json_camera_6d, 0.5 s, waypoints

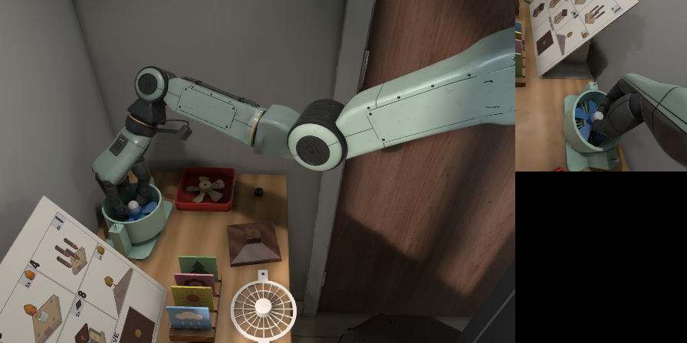R -274 70 829, 0 76 65, -73 44 -52, 7, tips 19 37 149, 21 74 150, 8 53 78, -13 51 69. Base. Camera 1426, 0 -76 -65
{"arm": {"position": [-0.274, 0.070, 0.829], "rotation": [0.678, 0.472, -0.563, -0.735, 0.440, -0.517], "gripper": 0.007, "thumb": [0.019, 0.037, 0.149], "index": [0.021, 0.074, 0.150], "middle": [0.008, 0.053, 0.078], "ring": [-0.013, 0.051, 0.069]}, "base": [0.000, 0.000, 0.000]}

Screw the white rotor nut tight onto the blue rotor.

{"arm": {"position": [-0.274, 0.070, 0.829], "rotation": [0.480, 0.569, -0.667, -0.877, 0.315, -0.363], "gripper": 0.000, "thumb": [0.020, 0.045, 0.148], "index": [0.022, 0.067, 0.149], "middle": [0.008, 0.053, 0.078], "ring": [-0.013, 0.050, 0.069]}, "base": [0.001, 0.000, 0.001]}
